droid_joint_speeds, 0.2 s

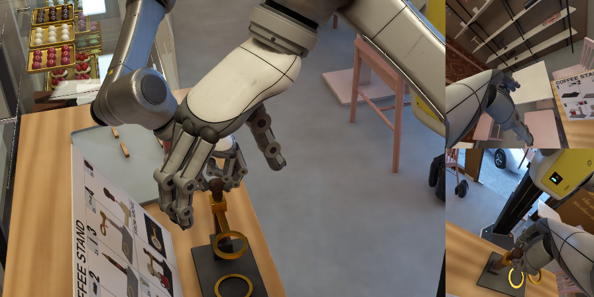R joints 82 68 -98 97 -49 80 61, 475 -245 194, 0 0 -100, -87 49 0, 23, tips 15 31 134, 26 70 136, 7 70 135, -11 46 60. L joints 88 44 -43 105 66 -109 69, 662 93 506, 0 0 -100, -100 0 0, 104, tips 9 10 133, 25 -112 135, 7 -113 135, -11 -113 131. Torso joints 832. Base. Camera 922 519 899, -42 -69 -58, -83 56 -7

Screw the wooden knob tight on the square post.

[0.02, -0.01, -0.01, 0.02, -0.02, 0.00, 0.04, 0.77, 0.000, -0.016, 0.000, 0.000, 0.010, -0.001, -0.001, 0.010, 0.000, 0.000, 0.000, 0.000, 0.00, 0.00, 0.00, 0.00, 0.00, 0.00, 0.00, 0.00, 0.000, 0.000, 0.000, 0.000, 0.000, 0.000, 0.000, 0.000, 0.000, 0.000, 0.000, 0.000, 0.000, 0.000, 0.000, 0.00]
